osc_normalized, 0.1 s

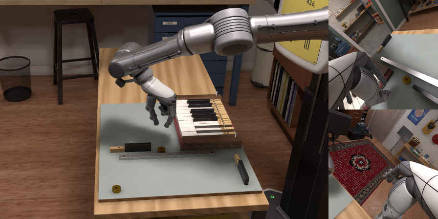R 595 -318 502, 0 0 -100, 100 0 0, 104, tips 9 -10 133, 25 112 135, 7 113 135, -11 113 131. L 602 4 88, -4 -1 -100, 76 -65 -2, 8, tips 16 -33 134, 17 -68 135, 7 -47 80, -11 -43 71. Camera 1038 1061 810, -33 -79 -51, -93 37 3

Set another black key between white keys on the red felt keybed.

[0.000, 0.000, 0.000, 0.000, 0.000, 0.000, -1.00, 0.000, 0.000, 0.000, 0.000, 0.000, 0.000, 0.000, 0.000, 0.000, 0.000, 0.000, 0.000, 0.074, 0.017, 0.001, 0.007, -0.001, -0.218, 0.84, 0.000, 0.000, 0.000, 0.000, 0.000, 0.000, 0.000, 0.000, 0.000, 0.000, 0.000, 0.000]
